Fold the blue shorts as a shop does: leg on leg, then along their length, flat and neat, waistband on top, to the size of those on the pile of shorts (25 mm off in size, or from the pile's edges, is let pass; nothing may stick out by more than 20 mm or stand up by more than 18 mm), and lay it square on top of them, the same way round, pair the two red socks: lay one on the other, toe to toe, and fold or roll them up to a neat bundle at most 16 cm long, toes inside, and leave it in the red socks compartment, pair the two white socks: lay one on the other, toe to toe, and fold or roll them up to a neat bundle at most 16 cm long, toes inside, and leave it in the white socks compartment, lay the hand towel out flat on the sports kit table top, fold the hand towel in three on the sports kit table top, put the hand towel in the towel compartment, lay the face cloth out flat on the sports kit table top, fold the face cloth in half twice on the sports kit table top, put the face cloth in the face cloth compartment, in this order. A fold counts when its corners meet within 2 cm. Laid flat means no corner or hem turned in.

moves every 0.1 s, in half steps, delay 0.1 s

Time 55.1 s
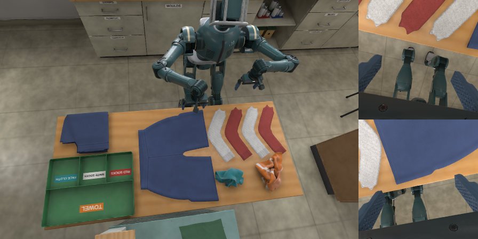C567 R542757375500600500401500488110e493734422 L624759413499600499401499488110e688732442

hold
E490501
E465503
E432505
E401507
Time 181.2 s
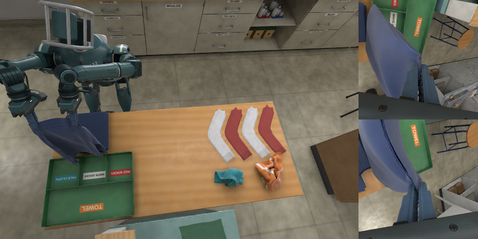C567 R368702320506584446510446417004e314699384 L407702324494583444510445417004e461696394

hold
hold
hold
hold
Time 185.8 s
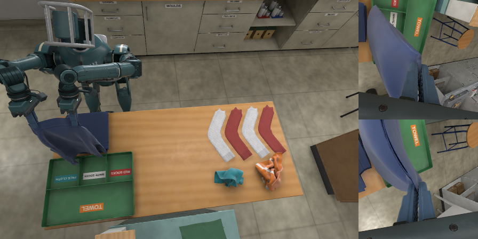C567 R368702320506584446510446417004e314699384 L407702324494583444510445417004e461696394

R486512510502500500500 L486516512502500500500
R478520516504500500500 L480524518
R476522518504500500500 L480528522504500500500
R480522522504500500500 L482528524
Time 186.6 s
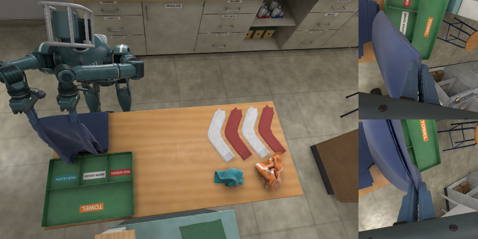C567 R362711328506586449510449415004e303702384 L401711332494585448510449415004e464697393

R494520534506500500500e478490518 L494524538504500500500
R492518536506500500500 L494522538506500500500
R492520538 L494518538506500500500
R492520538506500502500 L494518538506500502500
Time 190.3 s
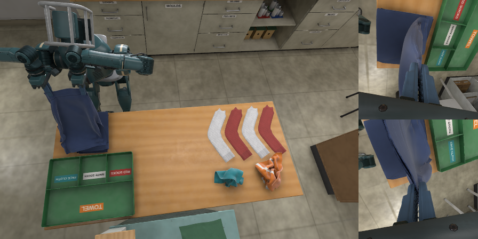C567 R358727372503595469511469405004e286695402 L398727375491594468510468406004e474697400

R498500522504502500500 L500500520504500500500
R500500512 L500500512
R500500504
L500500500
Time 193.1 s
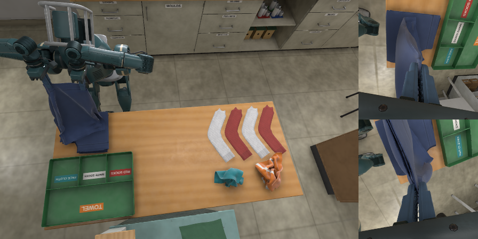C567 R357722380502596473505473404004e287690408 L397725380490595471505471404004e474696401

hold
hold
hold
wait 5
R500490498498500500500 L498490498
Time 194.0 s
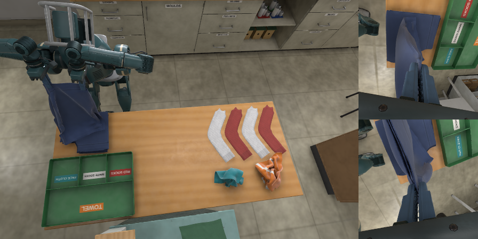C567 R357722380501596473505473404004e287690408 L397725380490595471505471404004e474696401

R498480494 L498480494498500500500
R498472488496502500500 L498470488496502500500
R496470484494502500500 L498466484494502500500
R496468484492502500500 L498466482494500500500
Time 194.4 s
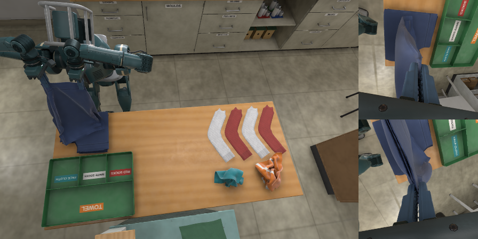C567 R357718378501596470504470405004e287690409 L396721378489595470504470405004e473695401

R496470484492500500500 L496470480494500500500
R498472482494500500500 L496472480494502500500
R498474480494502500500 L498476478492502500500
R500478478494502500500 L498480478492500500500
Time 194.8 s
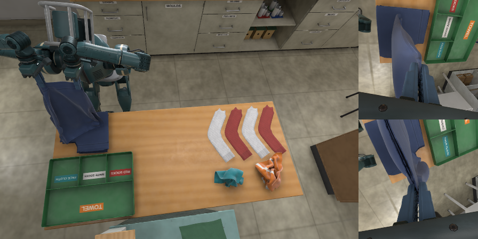C567 R356713374501594466504466406004e289689409 L395715375489593466503466406004e471694401

R500482476492502500500 L496482478494500500500
R498488474 L496486476494500500500
R498492472496500500500 L498490474
R498492472496500500500 L498490472496502500500
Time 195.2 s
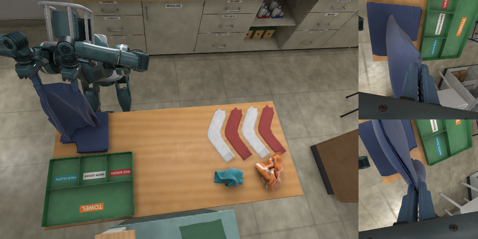C567 R356709369500593462503462407004e290688408 L395711370489592462503462408004e469693401

R500492472494502500500 L498490472496502500500
R500490472 L498490472494500500500
R502490470496500500500 L498490470
R502492468496500498500 L498490468496500500500
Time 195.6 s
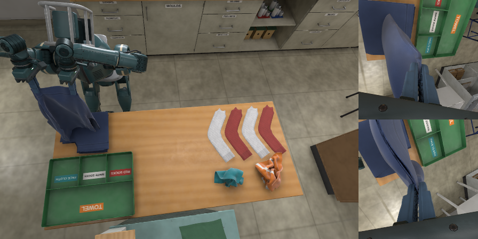C567 R356707363500592460503460409004e292688407 L394709363489590459503459409004e467693400

R502494466494502498500 L500490464496502500500
R500494464 L502492464494502500500
R500494464496500500500 L504496466
R498494462494500500500 L502498464496500500500e494500496
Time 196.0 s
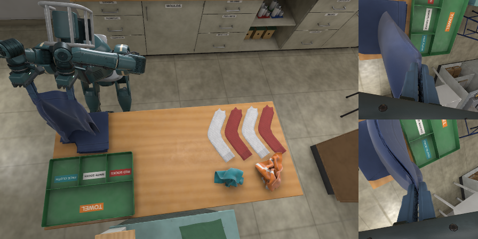C567 R356706355500590457502457410004e293688405 L394707356488589456502456410004e465694398

R498494462 L500498462496500500500
R500496464496502500500 L500496464496500500500
R500496468496502500500 L502498466496500500500
R500498474496500500500 L502498472496500500500
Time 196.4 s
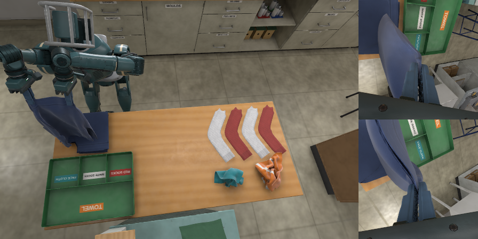C567 R356705347500589455502455411004e296689402 L394707348489588454502454411004e464694396

R500498482 L500498480
R500498490 L500498488
hold
hold
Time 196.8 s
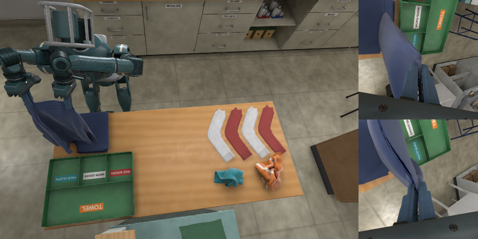C567 R356705344500589454502454411004e297689401 L394707344489588453502453412004e462695395

hold
hold
hold
hold
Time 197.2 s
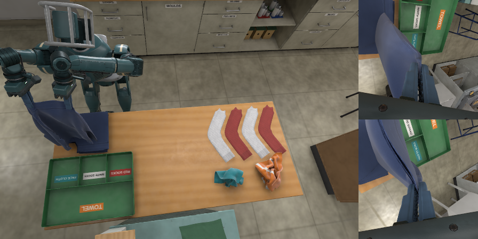C567 R356705344500589454502454411004e297689400 L394707344489588453502453412004e462695395

hold
hold
hold
hold
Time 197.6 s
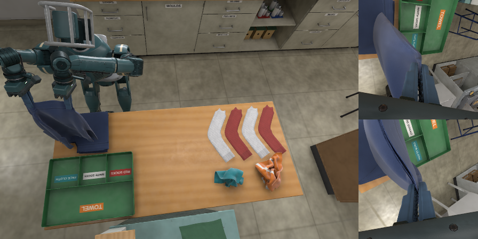C567 R356705344500589454502454411004e297689400 L395707344489588453502453412004e462695395

hold
hold
hold
hold
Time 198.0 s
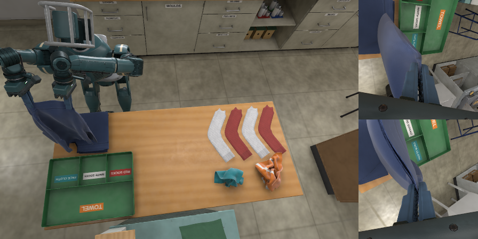C567 R356705344500589454502454411004e297689400 L395707344489588453502453412004e463695395

hold
hold
hold
hold
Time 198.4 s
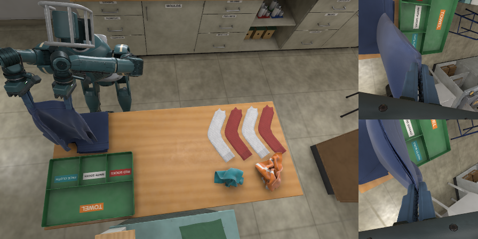C567 R356705344500589454502454411004e297689400 L395707344488588453502453412004e463695395

hold
hold
hold
hold
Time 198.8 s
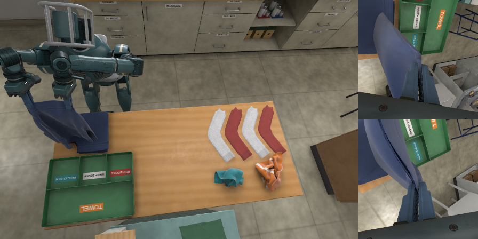C567 R356705344500589454502454411004e297689400 L395707344488588453502453412004e463695395

hold
hold
hold
hold
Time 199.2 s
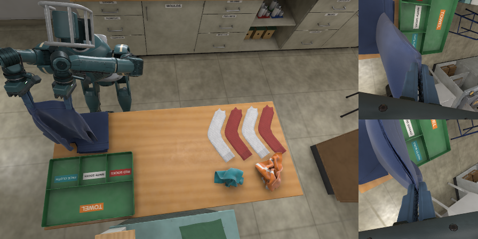C567 R356705344500589454502454411004e297689400 L395707344489588453502453412004e463695395

hold
hold
hold
hold
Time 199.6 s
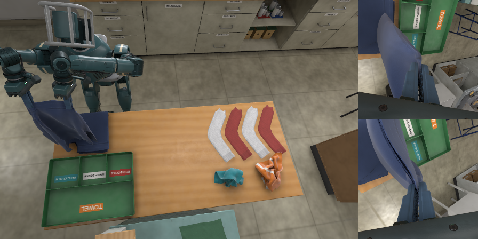C567 R356705344500589454502454411004e297689400 L395707344489588453502453412004e462695395

hold
hold
hold
hold
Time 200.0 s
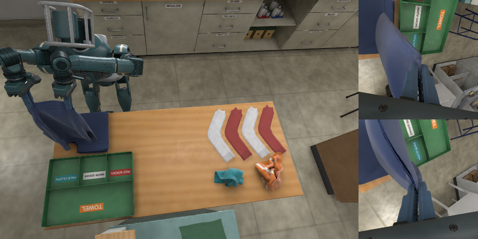C567 R356705344500589454502454411004e297689401 L395707344489588453502453412004e462695395

hold
R500510506 L502508506
R500520514 L504514514
R502528522502500498500 L504522522502500500500
